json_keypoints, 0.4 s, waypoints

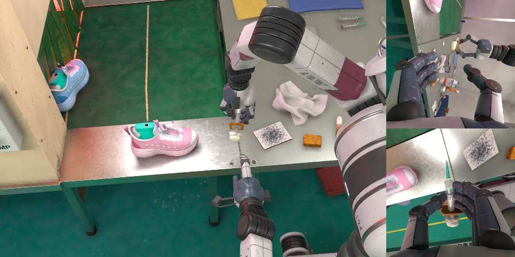R 360 -424 188, 0 0 -100, -98 21 0, 10, tips 0 -15 144, 23 12 146, 0 12 146, -23 12 146. L 371 -201 221, 0 -94 -33, 0 -33 94, 53, tips 0 36 145, 23 -35 147, 0 -35 147, -23 -35 147. Camera 483 502 1322, 2 -62 -79, -100 5 -6
{"right": {"points": [359.7, -423.5, 307.6, 374.6, -427.0, 187.6, 345.6, -420.8, 187.5], "thumb": [0.0, -15.2, 144.1], "index": [23.0, 12.2, 146.3], "middle": [0.0, 12.1, 146.3], "ring": [-23.0, 12.1, 146.3]}, "left": {"points": [370.8, -87.3, 260.5, 370.5, -212.5, 255.4, 370.6, -188.7, 186.8], "thumb": [0.0, 35.8, 144.9], "index": [23.0, -34.5, 146.5], "middle": [0.0, -34.5, 146.5], "ring": [-23.0, -34.5, 146.5]}}

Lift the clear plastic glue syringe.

{"right": {"points": [351.6, -405.0, 318.7, 361.5, -405.6, 198.7, 341.6, -403.7, 198.7], "thumb": [0.0, 10.0, 130.9], "index": [23.0, -1.0, 141.2], "middle": [0.0, -1.0, 140.7], "ring": [-23.0, -0.9, 140.8]}, "left": {"points": [357.0, -110.2, 223.8, 357.6, -234.2, 243.1, 357.3, -224.0, 170.9], "thumb": [0.0, 36.0, 145.2], "index": [23.0, -34.9, 147.0], "middle": [0.0, -34.9, 147.0], "ring": [-23.0, -34.9, 147.0]}}
